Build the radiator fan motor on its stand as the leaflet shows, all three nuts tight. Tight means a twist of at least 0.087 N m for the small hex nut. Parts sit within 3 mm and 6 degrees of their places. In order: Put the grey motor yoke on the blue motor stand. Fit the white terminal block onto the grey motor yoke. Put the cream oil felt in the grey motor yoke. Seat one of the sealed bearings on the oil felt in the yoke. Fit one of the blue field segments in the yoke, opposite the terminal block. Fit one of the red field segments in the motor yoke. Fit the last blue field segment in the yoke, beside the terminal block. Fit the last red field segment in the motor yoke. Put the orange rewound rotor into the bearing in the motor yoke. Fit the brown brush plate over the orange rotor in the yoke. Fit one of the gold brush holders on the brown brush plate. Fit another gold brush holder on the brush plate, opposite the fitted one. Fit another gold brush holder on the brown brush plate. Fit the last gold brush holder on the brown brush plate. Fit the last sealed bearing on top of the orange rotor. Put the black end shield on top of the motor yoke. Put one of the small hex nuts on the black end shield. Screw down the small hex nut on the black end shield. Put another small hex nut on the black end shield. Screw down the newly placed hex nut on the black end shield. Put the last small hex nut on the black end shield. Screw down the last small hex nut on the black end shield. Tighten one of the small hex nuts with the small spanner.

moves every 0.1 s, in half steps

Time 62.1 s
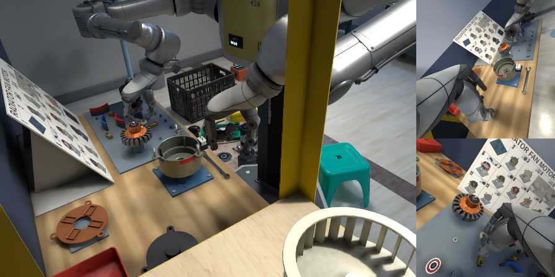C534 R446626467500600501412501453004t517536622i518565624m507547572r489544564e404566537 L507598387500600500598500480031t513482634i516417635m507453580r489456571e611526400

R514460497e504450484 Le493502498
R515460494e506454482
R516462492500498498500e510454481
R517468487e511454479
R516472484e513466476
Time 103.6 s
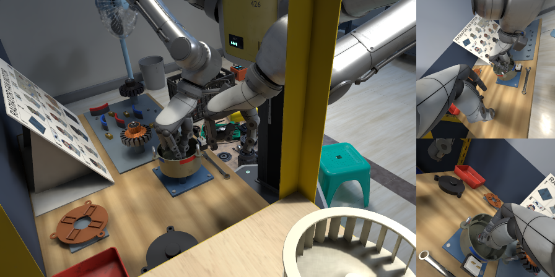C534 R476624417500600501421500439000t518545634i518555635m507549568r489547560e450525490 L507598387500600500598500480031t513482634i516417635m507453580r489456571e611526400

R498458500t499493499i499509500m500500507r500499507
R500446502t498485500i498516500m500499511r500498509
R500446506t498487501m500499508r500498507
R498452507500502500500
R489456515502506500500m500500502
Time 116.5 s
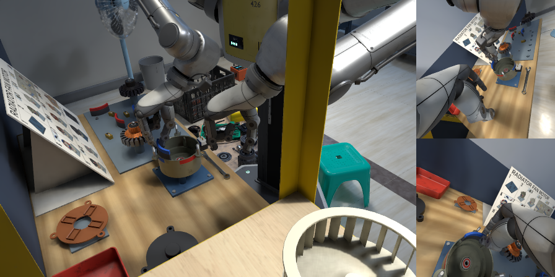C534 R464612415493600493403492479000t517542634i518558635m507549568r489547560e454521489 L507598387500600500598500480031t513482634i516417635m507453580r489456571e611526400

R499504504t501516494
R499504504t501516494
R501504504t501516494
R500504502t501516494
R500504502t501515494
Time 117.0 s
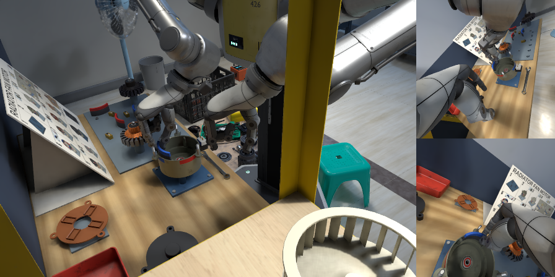C534 R464614415493600493403492479000t517542634i518558635m507549568r489547560e454522489 L507598387500600500598500480031t513482634i516417635m507453580r489456571e611526400

R501504504t501515494
R501502504t501516494
R499502502t501516494
R499504502t501516494
Rt501516494
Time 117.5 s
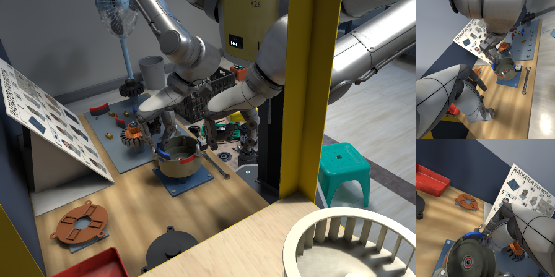C534 R464616415493600493403492479000t517542634i518558635m507549568r489547560e454523488 L507598387500600500598500480031t513482634i516417635m507453580r489456571e611526400

R501500504t501516494
R501498504t501516494
Rt501516494
Rt501516494
Rt501516494
Rt500516494
Rt500516494
Rt500508498i501491497
Rt500501500i500499500
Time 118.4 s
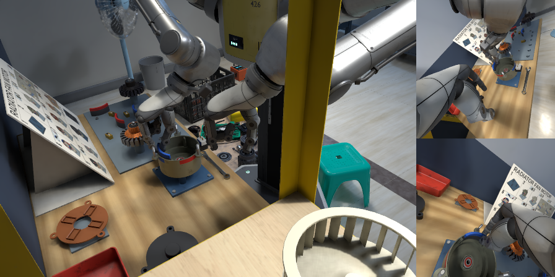C534 R464616415493600493403492479000t517542634i518558635m507549568r489547560e454523488 L507598387500600500598500480031t513482634i516417635m507453580r489456571e611526400

Rt500499500i500501500
hold
Rt500499499i500501499
Ri500501500
Rt499496500i499506500m500500501
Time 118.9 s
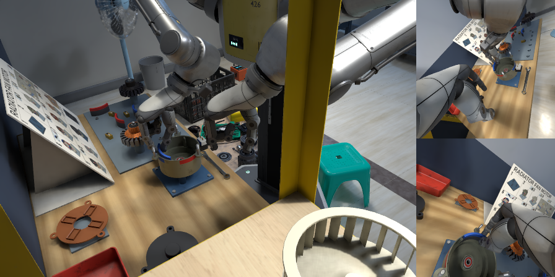C534 R464616415493600493403492479000t517540634i518559635m507549568r489547560e454523488 L507598387500600500598500480031t513482634i516417635m507453580r489456571e611526400

Rt499494500i499509500m500501504r500498505
Rt499495501i499509500m500498507r500497507
Rt500498500i500504500m500499504r500497507
Ri500500501m500497505r500499506
Ri500498500m500498504
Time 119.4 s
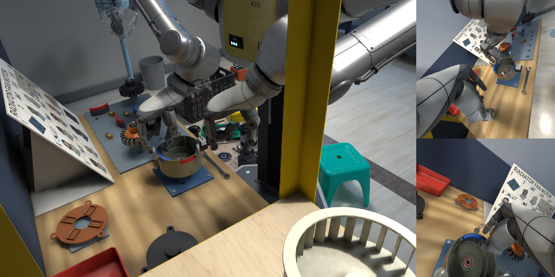C534 R464616415493600493403492479007t516535634i517568635m507547574r489543568e454523488 L507598387500600500598500480031t513482634i516417635m507453580r489456571e611526400

R500496502
R500492502m500500502r500500501
Rm499501502r500500501
hold
hold
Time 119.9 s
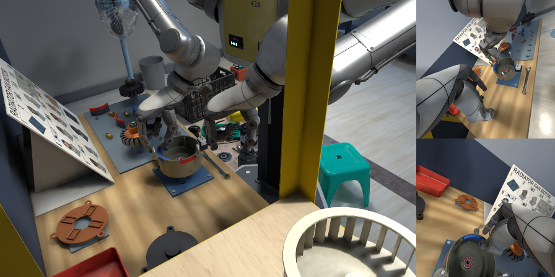C534 R464615415493600493403492479005t516535634i517566635m507546579r489544571e454523489 L507598387500600500598500480031t513482634i516417635m507453580r489456571e611526400

R499472504505498497500t499496500i499504500m500501501
R499448504509494494500
R497444505508494492500
R496454507508494490500
R492474510506492492500
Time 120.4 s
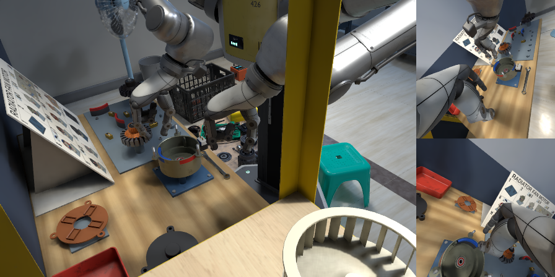C534 R464604416499600499403499475011t515531634i516570635m507547580r489544571e450518493 L507598387500600500598500480031t513482634i516417635m507453580r489456571e611526400

R488492517503492497500
R483500531502492500500
R478500545500492500500
R469496557500492500500
R463494565500492500500
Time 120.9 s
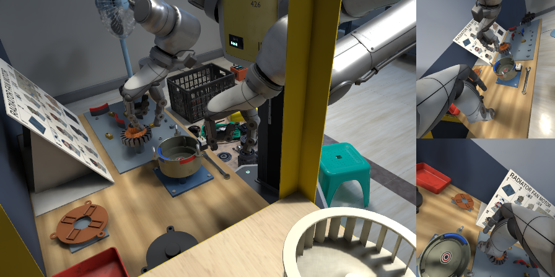C534 R458604425500600501406500467011t515531634i516570635m507547580r489544571e442515501 L507598387500600500598500480031t513482634i516417635m507453580r489456571e611526400

R456498573500490500500
R452500580500490500500
R449500585502492500500
R448498587502492500500e452484580
R449496585502490500500e457486583
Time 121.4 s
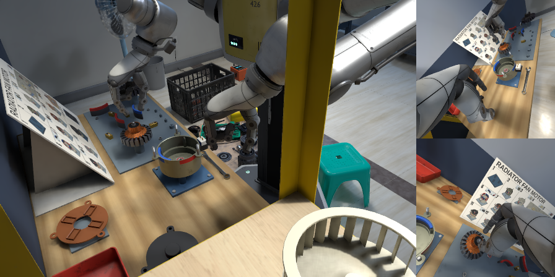C534 R445604446500600500409500459011t515531634i516570635m507547580r489544571e428509521 L507598387500600500598500480031t513482634i516417635m507453580r489456571e611526400

R452494580502490500500e459492584
R456498571502490500500e464498577
R458502564500492500500e469504572
R458512562500492500500e471510567
R458522562502492500500
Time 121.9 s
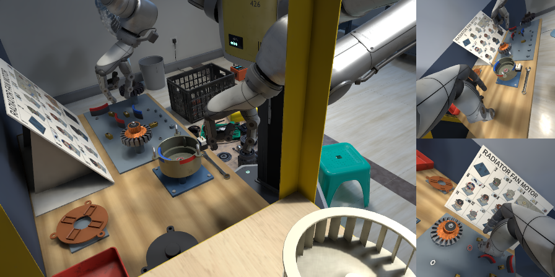C534 R432605465500600501413500450011t515531634i516570635m507547580r489544571e418509543 L507598387500600500598500480031t513482634i516417635m507453580r489456571e611526400

R461530559500494500500
R465534556500494500500
R469536549500492500500
R474536537500492500500
R481538530
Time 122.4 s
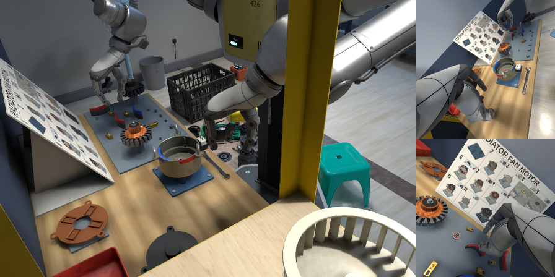C534 R423614478500600501417501444011t515531634i516570635m507547580r489544571e412515558 L507598387500600500598500480031t513482634i516417635m507453580r489456571e611526400

R485538522500498500500
R489542515e490522494
R494540510
R498524507
hold
